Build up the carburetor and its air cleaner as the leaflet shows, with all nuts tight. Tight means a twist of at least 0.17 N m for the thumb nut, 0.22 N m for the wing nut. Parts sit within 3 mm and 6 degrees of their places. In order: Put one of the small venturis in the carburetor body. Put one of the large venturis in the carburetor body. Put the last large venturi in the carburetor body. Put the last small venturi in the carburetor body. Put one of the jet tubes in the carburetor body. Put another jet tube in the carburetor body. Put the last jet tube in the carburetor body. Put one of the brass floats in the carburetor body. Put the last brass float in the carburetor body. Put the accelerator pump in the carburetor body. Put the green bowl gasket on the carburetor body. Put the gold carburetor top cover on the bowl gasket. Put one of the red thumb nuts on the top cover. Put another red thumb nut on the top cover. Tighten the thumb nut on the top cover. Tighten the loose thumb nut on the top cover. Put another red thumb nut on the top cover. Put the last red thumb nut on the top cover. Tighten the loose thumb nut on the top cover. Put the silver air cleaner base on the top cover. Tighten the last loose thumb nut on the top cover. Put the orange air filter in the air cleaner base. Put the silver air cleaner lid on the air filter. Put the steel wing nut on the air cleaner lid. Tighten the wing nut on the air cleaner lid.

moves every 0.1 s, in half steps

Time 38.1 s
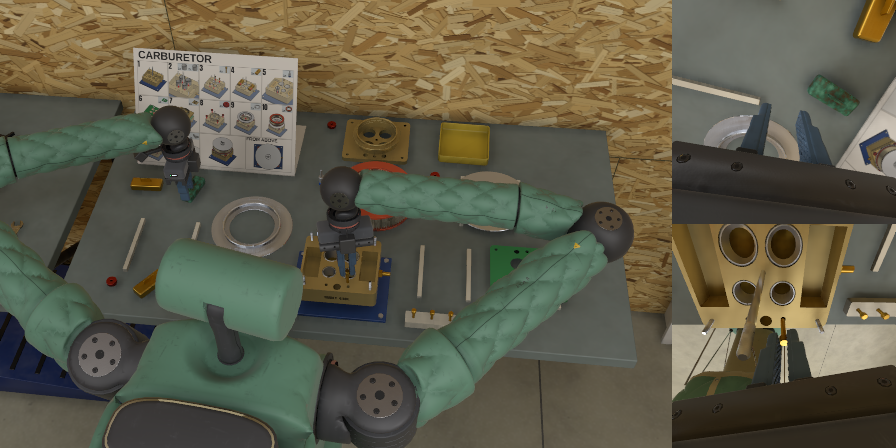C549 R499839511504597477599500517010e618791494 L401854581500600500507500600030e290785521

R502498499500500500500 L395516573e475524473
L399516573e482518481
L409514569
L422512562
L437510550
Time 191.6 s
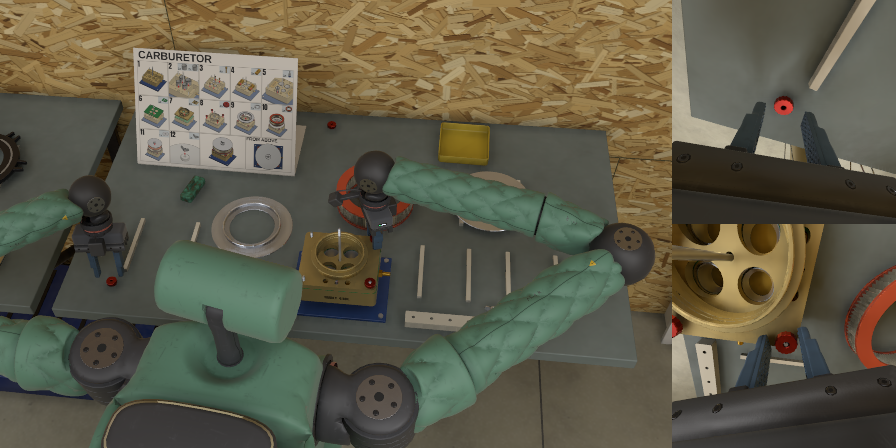C549 R512846540503600501461500592032e626793483 L360865528501597478600500505042e260810464

R501498497500382500500
R501498497498382501500e497514507
R501498497500386500500
R502498499500386500500
R503500498500382500500e499516506
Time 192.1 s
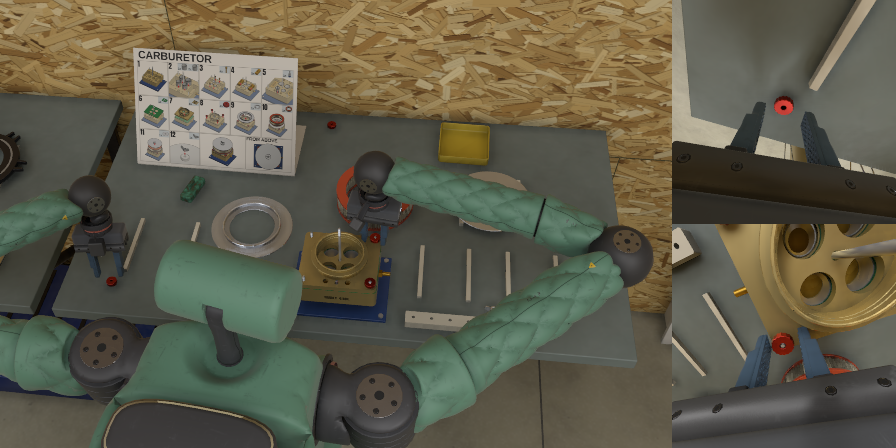C549 R510846539501600502401500512032e626796484 L360865528501598478600500505042e260809464

R502500499500386500500
R501498497500384500500e497510507
R501500497500384500500
R502498499500384500500e496508505
R502498499500384500500
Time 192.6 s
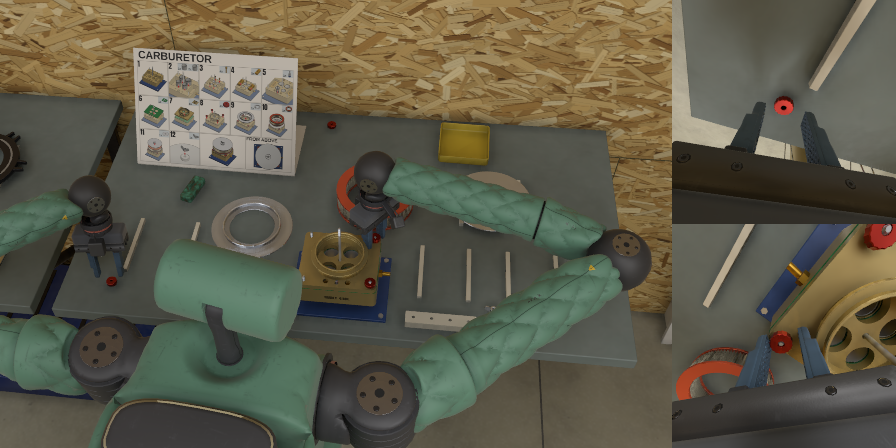C549 R511846537498600501440500420032e626798484 L360865528501598478600500505042e260809464

R501496497500384500500
R501496497500386500500e499510506
R501498497500384500500
R502496499501384502500
R502498499501384502500e499514503
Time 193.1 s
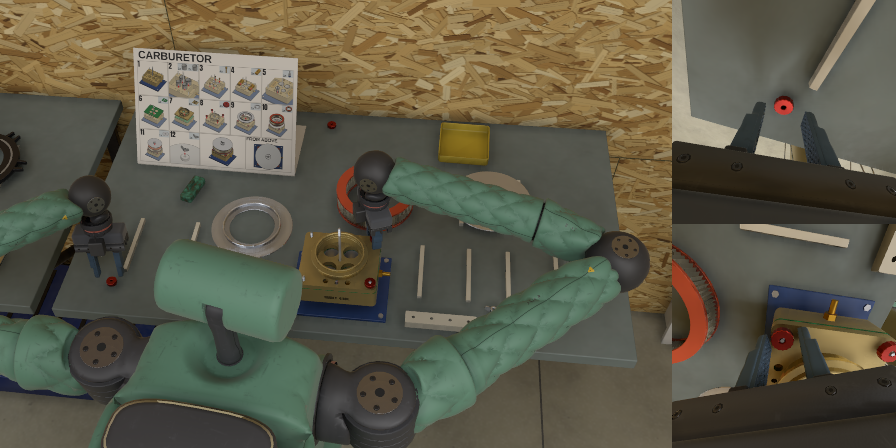C549 R512846536498600499538500408032e626801484 L360865528501598478600500505042e260809464

R503496498500384500500
R502496496500382500500e494504506
R501500497500384500500
R501498497501382502500
R501496497501386502500e496510505
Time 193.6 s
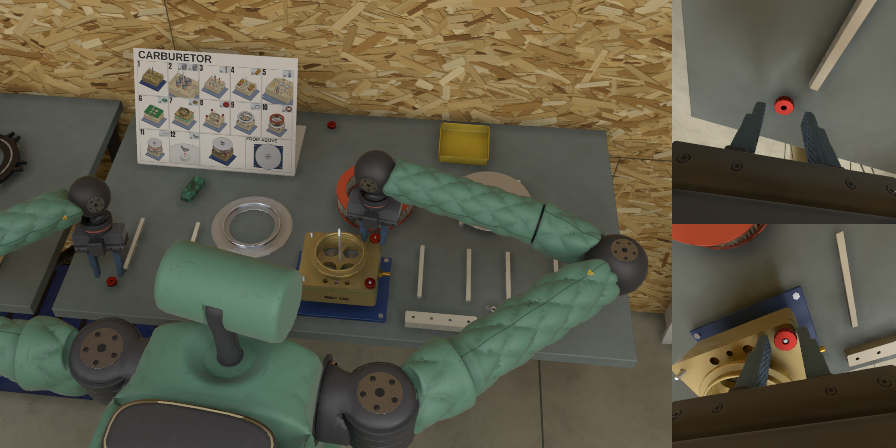C549 R514845537499600497599500486032e626803485 L360865528501597478600500505042e260810464

R502498496500384500500
R502498499500382500500
R502498499500384500500e497512507
R502498499501392502500 Le502498511
R502498496501430502500e497502502
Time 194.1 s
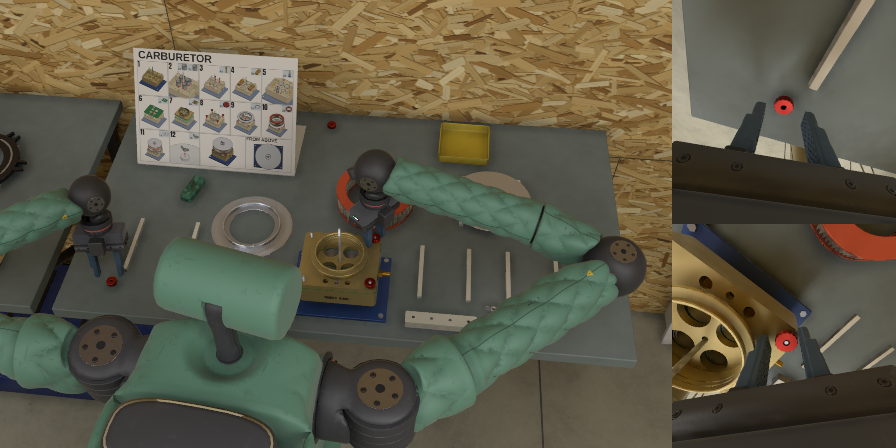C549 R514845540502600498563500578032e625805485 L360865529501598478600500505042e260808464

R502502496500472500500
hold
hold
R502498499500502500468
hold
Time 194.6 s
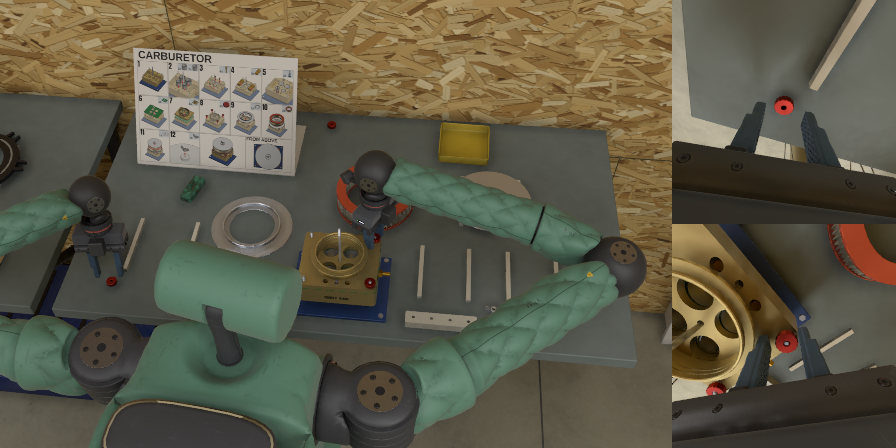C549 R514846540502600498553501585032e625805485 L360865528501598478600500505042e260809464

hold
hold
R500496493500508500500
R500496493500546500500
R500498493500588500500
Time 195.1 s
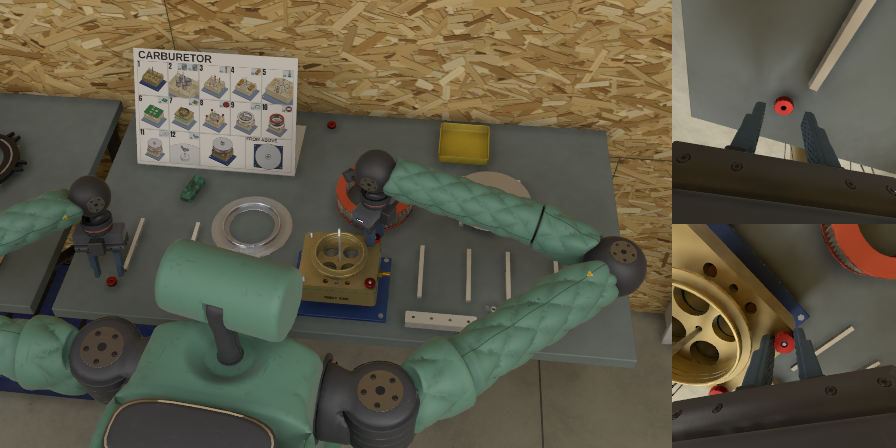C549 R514846540502600498563500578023e625805485 L360865529501597478600500505042e260809464

R500498493500612500500e499494503
R500498493500618500500 Le503498512
R497498492500616500500e499492503
R497498492500616500500e499494503 L501500497
R497498492500616500500e498492504
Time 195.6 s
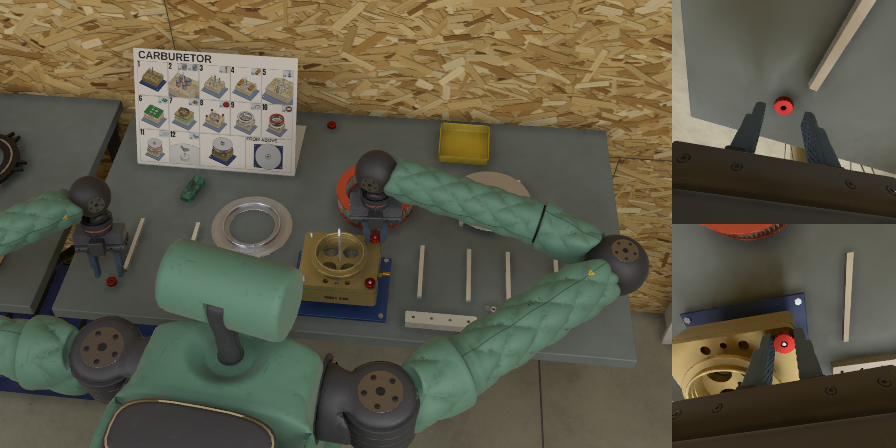C549 R515846538500600498600500497023e626803484 L360865528501597478600500505042e260809464

R499498491498618501500e497492502
R496498491498616501500 Le503498512
R496498491498618501500
R494496492498618501500
R494496492499616503500
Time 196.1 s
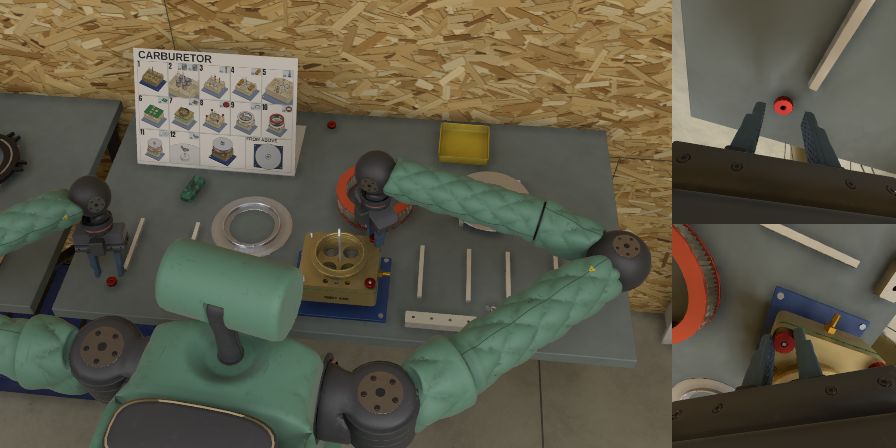C549 R513846537499600500538500408023e626800484 L360865528501597478600500505042e260809464

R494496492499618503500
R496496493499618503500
R494496494499616503500e499494503
R494496494499616503500e495486503
R494496494501618502500
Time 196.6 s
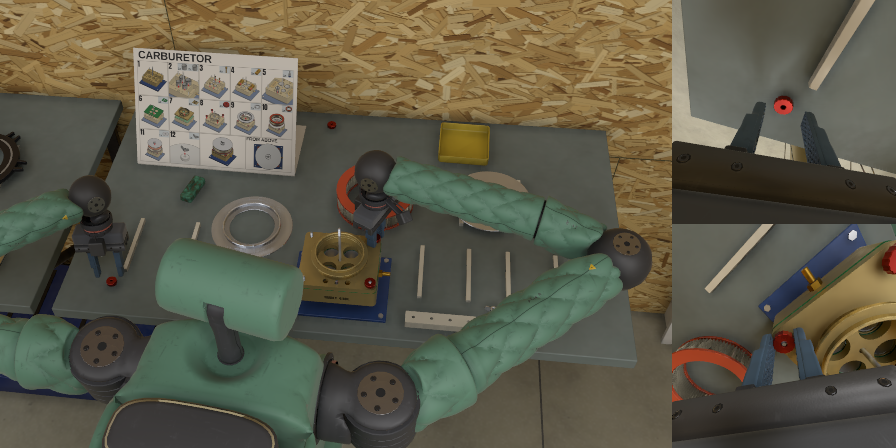C549 R511846537499600501439500421023e626797484 L360865528501598478600500505042e260809464

R496496493501616502500
R497496495501616502500
R497496495501616502500e497488502
R496496493501616502500
R496496493501616502500
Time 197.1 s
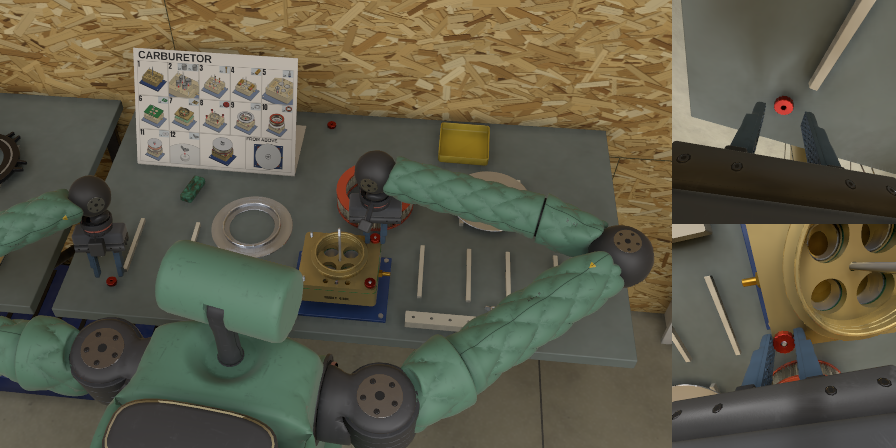C549 R511846539501600502401501513023e626795483 L360865528501598478600500505042e260810464

R496496493498616501500
R497496495498618501500e496490505
R497496495501618502500
R497496495500616500500
R497496495498616501500e498492504
